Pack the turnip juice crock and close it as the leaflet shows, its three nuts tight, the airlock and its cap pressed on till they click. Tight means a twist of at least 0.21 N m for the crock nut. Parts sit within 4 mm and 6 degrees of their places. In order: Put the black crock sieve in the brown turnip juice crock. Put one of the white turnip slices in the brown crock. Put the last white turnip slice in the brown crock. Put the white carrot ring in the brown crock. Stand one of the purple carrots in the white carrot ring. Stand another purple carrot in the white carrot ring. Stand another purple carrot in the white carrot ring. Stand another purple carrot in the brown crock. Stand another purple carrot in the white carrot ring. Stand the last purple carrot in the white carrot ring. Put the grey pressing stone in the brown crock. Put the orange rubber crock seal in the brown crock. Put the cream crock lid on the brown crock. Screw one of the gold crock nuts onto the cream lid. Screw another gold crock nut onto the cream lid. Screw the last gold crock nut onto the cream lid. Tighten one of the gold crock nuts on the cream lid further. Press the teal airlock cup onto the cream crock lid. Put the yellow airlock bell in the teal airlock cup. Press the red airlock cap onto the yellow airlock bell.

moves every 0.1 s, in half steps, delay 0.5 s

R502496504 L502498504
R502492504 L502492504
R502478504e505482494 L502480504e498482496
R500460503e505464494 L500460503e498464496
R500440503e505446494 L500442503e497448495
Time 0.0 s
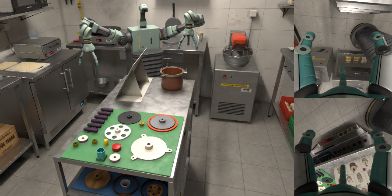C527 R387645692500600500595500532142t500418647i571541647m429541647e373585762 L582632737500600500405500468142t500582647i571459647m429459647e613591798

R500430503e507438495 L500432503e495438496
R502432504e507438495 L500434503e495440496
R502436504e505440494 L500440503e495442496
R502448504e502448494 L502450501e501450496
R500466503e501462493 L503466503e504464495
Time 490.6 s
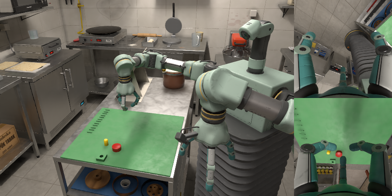C527 R469649516501600501575500434036t500474633i522513633m478513633e504604577 L540615376500600499423500563142t500582646i571459647m429459647e605577357

R444586446499498502500
R469578469
R487560487497498503500
R498532499
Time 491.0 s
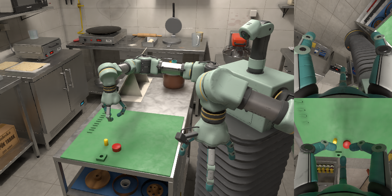C527 R453654498501600501576500435036t500474633i522513633m478513633e495605557 L540615376500600499423500563142t500582646i571459647m429459647e605577357

hold
hold
hold
hold
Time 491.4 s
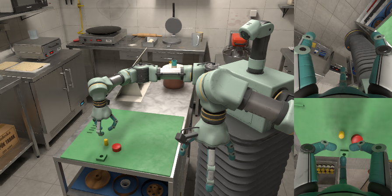C527 R443667489501600501576500435036t500474633i522513633m478513633e491611542 L540615376500600500423500563142t500582646i571459647m429459647e605577357

R503512515
R504528527
R504550527
R503560515
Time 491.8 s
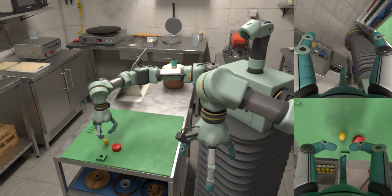C527 R443670489500600500577500436036t500474633i522513633m478513633e491613542 L540615376500600500423500563142t500582646i571459647m429459647e605577357

R503556505
R502544501 L503498500
R503526500
hold
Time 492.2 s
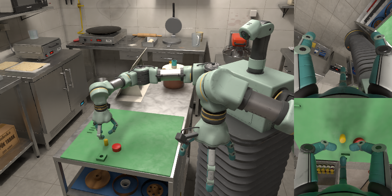C527 R443673491500600500577500436036t500474633i522513633m478513633e491615543 L540615376500600500423500563142t500582646i571459647m429459647e605577357

hold
Rt500504500i496498500m504498500
Rt500511500i490494500m510494500
Rt500511500
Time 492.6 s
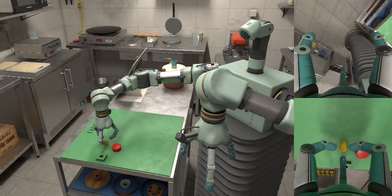C527 R443682492500600500577500436036t500474633i522513633m478513633e492620544 L540615376500600500423500563142t500582646i571459647m429459647e605577357

Rt500501499i498498498m502498498
Rt500497500i499499500m502498500
Rt500500498i497498498m503498498
Rt500504498i494496497m506497497
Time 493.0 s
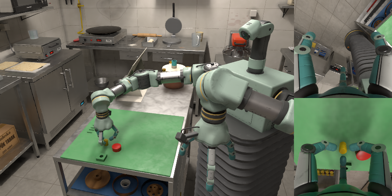C527 R443683492500600500577500436032t500476633i520512633m479512633e492621544 L540615376500600500423500563142t500582646i571459647m429459647e605577357

Rt500506497i492496495m507496495
Rt500503499i496498498m504498498
Rt500502499
Rt500503499i496498498
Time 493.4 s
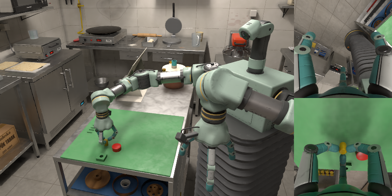C527 R443683492500600500577500436020t500481633i515509632m485508632e492621544 L540615376500600500423500563142t500582646i571459647m429459647e605577357

Rt500503498i495497497m505497497
Rt500502499i496498498m504498498
Rm504497498
hold
R503484503t500503498i495497497m505497497
R505460504t500504497i494497496m506496496
R512430520t500503498i495497497m505497497
R526406544t500502499i496498498m504498498
R544400572
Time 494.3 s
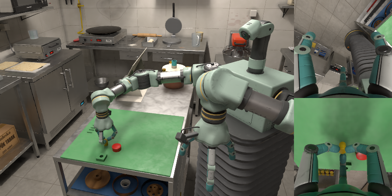C527 R443683492500600500577500436016t500482632i513507632m487507632e492621544 L540615376500600500423500563142t500582646i571459647m429459647e605577357

R558408594
R567424607501500498500t500503498i496498497m504497497
R573438617i495497496m505497496
R576448619t500504498i494497496m506496496
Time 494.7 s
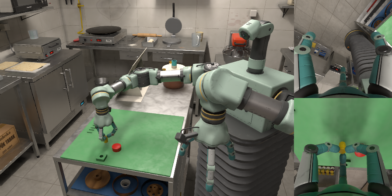C527 R444676494500600500577500436015t500482632i513507632m487507632e492618546 L540615376500600500423500563142t500582646i571459647m429459647e605577357

R577456623
R576460622
R576464622
R574466621
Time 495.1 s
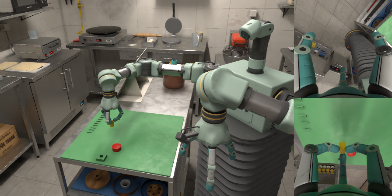C527 R452662509499600500576501436015t500482632i512507632m487507632e496610562 L540615376500600500423500563142t500582646i571459647m429459647e605577357

R574470621
R576472622
R576474622i496497497m505497496
R576474622i495497497m506496496
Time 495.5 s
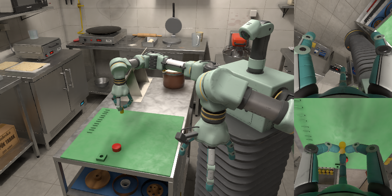C527 R464655529500600500577501436015t500482632i512507632m487507632e507607582 L540615376500600500423500563142t500582646i571459647m429459647e605577357

R573476622
R575476623
R576478625m505497497
R578478626t500503498i497498498m503497497e614490547 Le496498502
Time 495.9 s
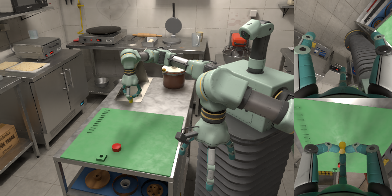C527 R476650550500600500577500436015t500482632i512507632m487507632e521607598 L540615376500600500423500563142t500582646i571459647m429459647e605577357

R577476623e619474541
R577474623e618458532
R577472623e619458525
R577474623
